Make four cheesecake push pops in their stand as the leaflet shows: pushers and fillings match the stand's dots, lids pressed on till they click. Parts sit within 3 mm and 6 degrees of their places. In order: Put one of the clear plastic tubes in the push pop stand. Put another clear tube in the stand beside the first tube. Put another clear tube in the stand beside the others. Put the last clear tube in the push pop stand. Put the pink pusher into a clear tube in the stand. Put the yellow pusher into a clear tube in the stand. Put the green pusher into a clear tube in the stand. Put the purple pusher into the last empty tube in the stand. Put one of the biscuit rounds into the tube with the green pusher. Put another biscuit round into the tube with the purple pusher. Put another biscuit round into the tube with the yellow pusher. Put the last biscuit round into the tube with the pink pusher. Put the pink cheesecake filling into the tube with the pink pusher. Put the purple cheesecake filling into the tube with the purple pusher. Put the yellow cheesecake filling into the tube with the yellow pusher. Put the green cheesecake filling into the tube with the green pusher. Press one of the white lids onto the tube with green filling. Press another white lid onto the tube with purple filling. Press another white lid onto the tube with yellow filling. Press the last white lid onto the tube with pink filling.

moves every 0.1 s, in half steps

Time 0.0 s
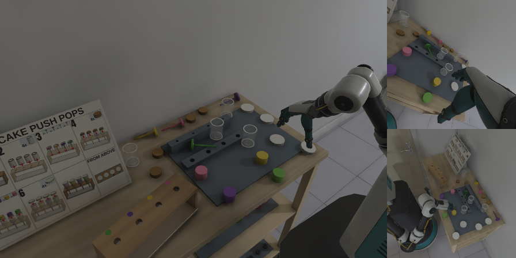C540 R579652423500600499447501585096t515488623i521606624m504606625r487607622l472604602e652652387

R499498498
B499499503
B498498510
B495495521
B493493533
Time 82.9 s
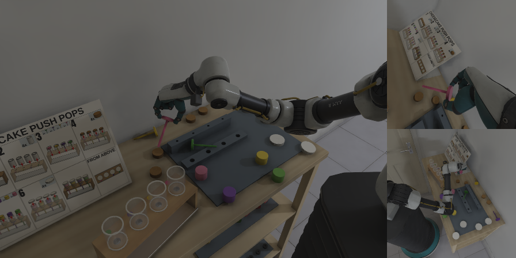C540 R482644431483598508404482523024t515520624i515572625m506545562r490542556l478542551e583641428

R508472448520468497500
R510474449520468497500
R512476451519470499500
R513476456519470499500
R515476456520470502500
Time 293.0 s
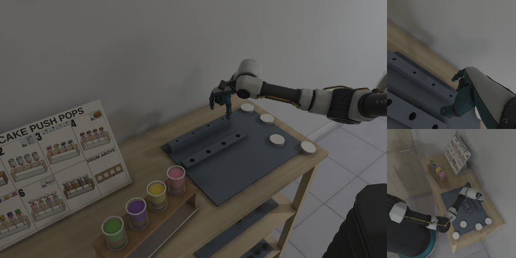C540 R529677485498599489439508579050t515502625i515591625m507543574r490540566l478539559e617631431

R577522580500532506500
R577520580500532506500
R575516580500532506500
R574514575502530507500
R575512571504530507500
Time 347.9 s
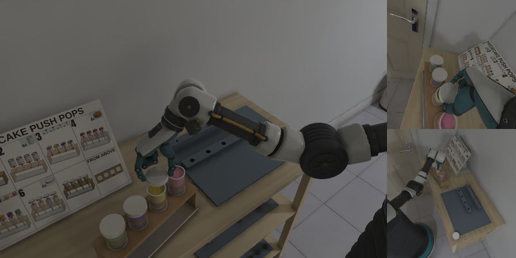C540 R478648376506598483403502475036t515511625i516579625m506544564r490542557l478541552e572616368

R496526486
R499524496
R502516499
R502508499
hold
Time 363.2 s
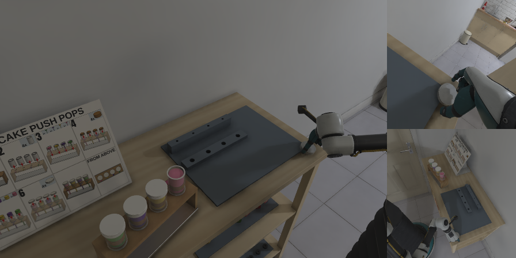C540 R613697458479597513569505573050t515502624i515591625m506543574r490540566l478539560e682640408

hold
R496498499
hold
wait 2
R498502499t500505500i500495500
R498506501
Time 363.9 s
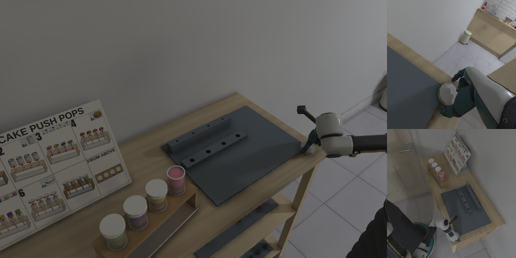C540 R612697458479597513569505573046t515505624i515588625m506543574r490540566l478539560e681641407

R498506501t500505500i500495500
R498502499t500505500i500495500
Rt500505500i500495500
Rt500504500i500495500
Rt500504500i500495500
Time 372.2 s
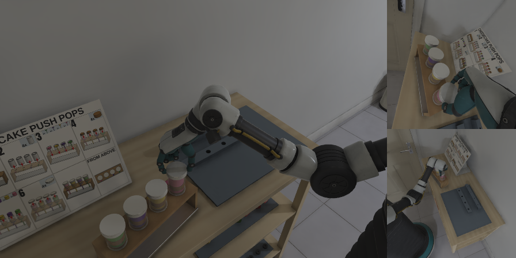C540 R490655388503600493401502489035t515512624i515580625m506544564r490542558l478541552e582632367

R501502496
R501500498
hold
R502498499
R502498499
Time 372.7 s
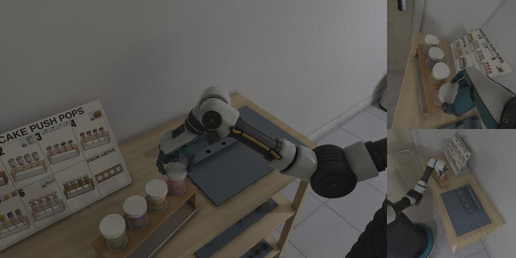C540 R490656388503600493401502489035t515512624i515580625m506544564r490542558l478541552e582632367

hold
hold
Rt501508500r500501499
hold
hold
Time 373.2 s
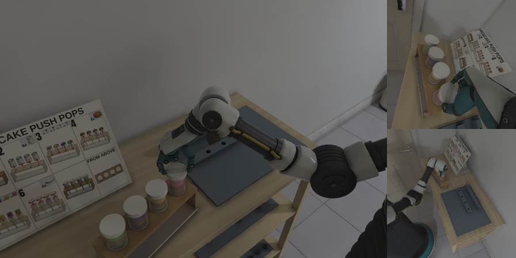C540 R490656389503600493401502489035t515512624i515580625m506544564r490543557l478541552e582632367

Rt501515498i501486498m500500501
R501498496502500501500t502525496i502476495
R501500496t502530494i503471493m500500499
R501500496504500501500t502531494i503470493l500501499
R501502496m500501498r499500499
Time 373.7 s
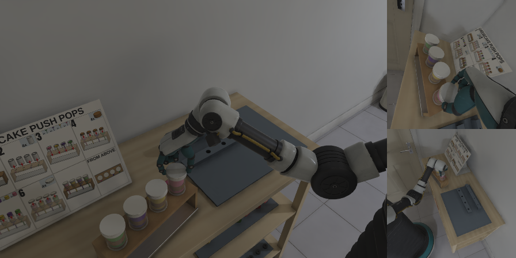C540 R490656388502600495401502489034t515513625i514578625m506544564r490543557l478541552e582632367

R501502496
R503504497t502531493
R502504499
R501504498
R501506496
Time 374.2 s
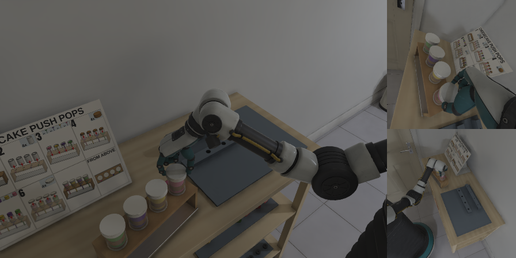C540 R490657388502600495401502489034t516513624i514579625m506545563r489543557l478542551e582633367

R501508496
R503508497
R501510496
Rt501530494i505470493r500501499
R501510496
hold
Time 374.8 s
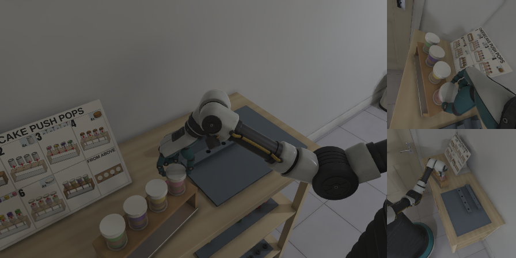C540 R490658388502600495401502489034t515513624i516579625m506545563r490543556l478542551e582632367

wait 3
R502506494
R502502494
R503498497
R503494497
R503492497
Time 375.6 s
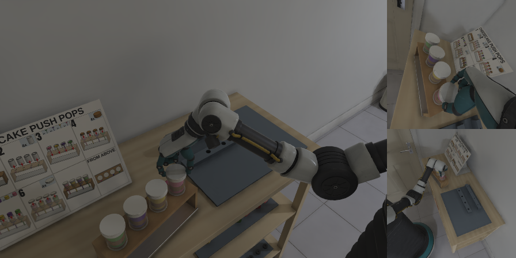C540 R490657388503600495401502489034t514513624i516579625m506545563r490543556l478542551e582632366

R501490496
R501488496
hold
R501492498
hold
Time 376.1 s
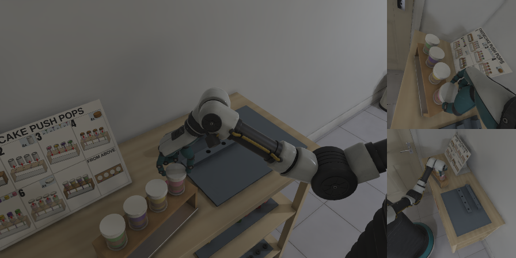C540 R490656388503600495401502489034t514513624i516579625m506545563r490543556l478542551e582632366

hold
Rt503531493
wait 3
R501498498
R501500498
R501500498
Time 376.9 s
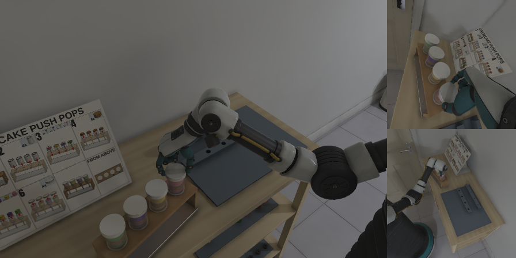C540 R489657388502600495401502489034t514513624i516579625m506545563r490543556l478542551e582632367

R503500497t504531493
R503500497
hold
R501498496
hold
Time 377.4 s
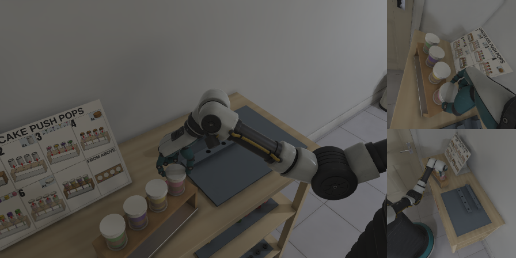C540 R490657388502600495401502489034t516513624i516579625m506545563r490543556l478542551e582632366

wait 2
Rt501516498i500485498
Rt500499500i500499500
Rt500498500i500502500
Rt500496500i501504500
Rt500490500i500510500m500499503r500499502l500499501
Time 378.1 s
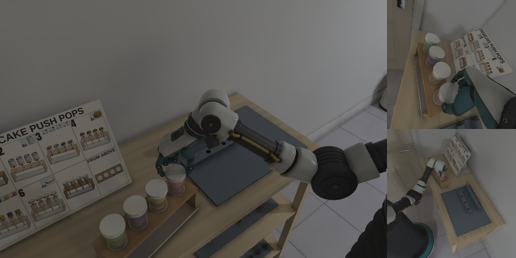C540 R489657388502600495401502489038t515511625i516582625m506545563r490543556l478542551e582632366

Rt500490500i500513500m500498507r500498506l500500503
Rt500494500i499507500m500498507r500499504l500499504
Rm500500506r500497504
Ri500498500m500500504r500498504l501498504
Rt500501500i500499500m500500503r500499505
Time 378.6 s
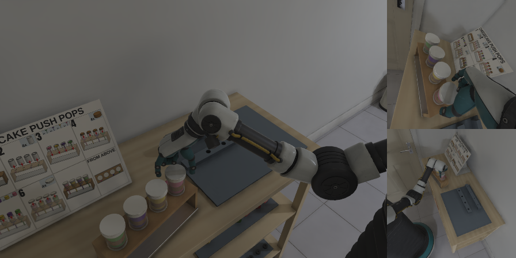C540 R490657388502600495401502489052t515501625i515592626m506543572r490540563l478540556e582632366

Rm500500502l501499503
hold
hold
R502490499l500500501
R502482499
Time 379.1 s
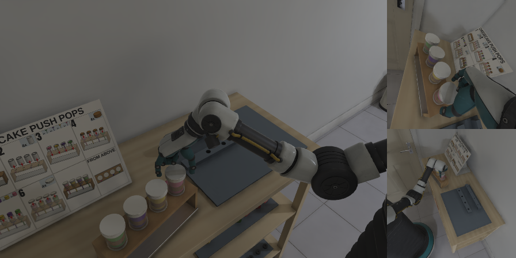C540 R490657388502600495401502489051t515502625i515592626m506543574r490540566l479539559e582632366

R502470499
R502460499
R502450499
R508444500
R523442508500504500500
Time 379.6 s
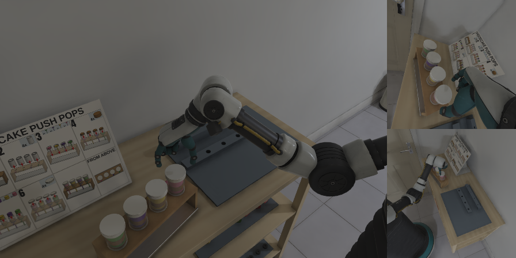C540 R491647389502600495401502489051t515502625i515592626m506543574r490540566l478539560e580630367

R539446517498508499500
R556460529496514499500
R567476534496518501500
R574490538494520500500
R574494538494522500500
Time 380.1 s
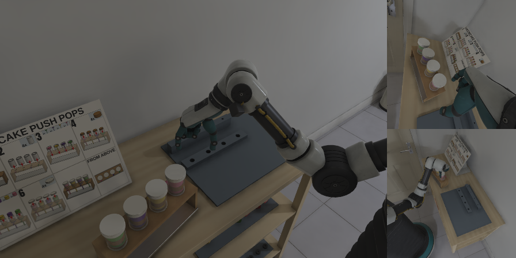C540 R505640397500600491400501503051t515502625i515592626m506543574r490540566l478539560e585636371

R569496534494522500500
R564496531494522500500
R559494527494518498500
R553494526496514499500
R542496520496510499500
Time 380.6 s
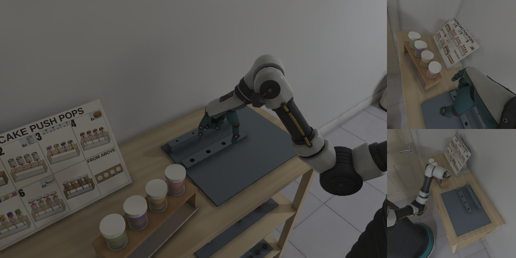C540 R518639404498599487402501518051t515502625i515592626m506543574r490540566l478539560e595643378

R534500518498508499500
R526498512498506499500
R519498507
R512496501
R506496500
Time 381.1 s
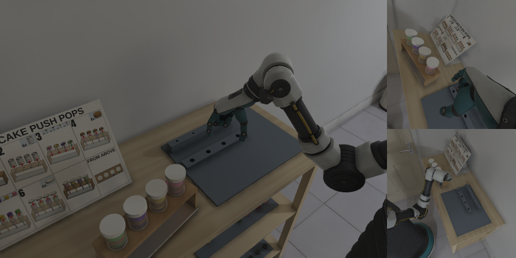C540 R524640407498599486402501522051t515502625i515592626m506543574r490540566l478539560e600646382

R504496499
hold
hold
R503496497
hold
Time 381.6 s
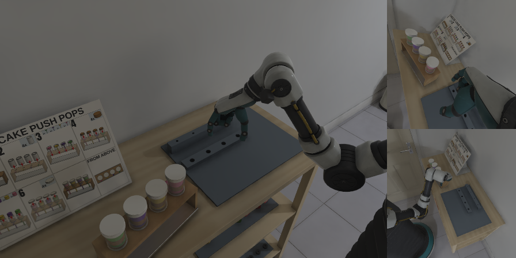C540 R525639407498599486402501522051t515502625i515592626m506543574r490540566l478539560e600646383

hold
hold
hold
hold
hold
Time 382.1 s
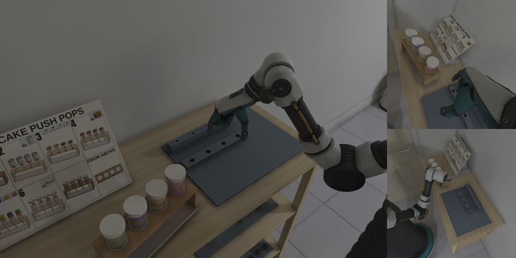C540 R525639407498599486402501522051t515502625i515592626m506543574r490540566l478539560e600646383

done
